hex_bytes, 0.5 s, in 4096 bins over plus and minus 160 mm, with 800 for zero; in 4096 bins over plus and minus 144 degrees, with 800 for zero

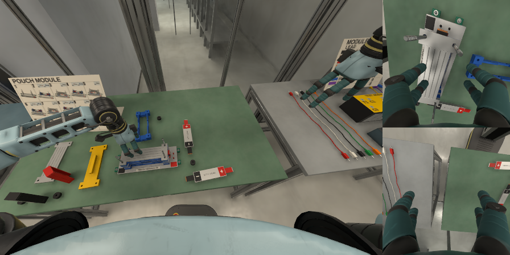R 440 280 323, 0 100 0, -97 0 -25, 112, tips 19 -66 131, 19 66 131, -19 66 131, -19 -66 131. L -253 506 265, 3 100 1, -38 1 92, 72, tips 19 44 131, 19 -44 131, -19 -44 131, -19 44 131. Base. Head 0 54. Camera 620, 0 81 58, 100 0 0

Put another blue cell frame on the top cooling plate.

7FC7FE80280080080000080080080080080080080080080080080080070EA8481F7F480B657592800800800800800800800800800800800800800800800800800
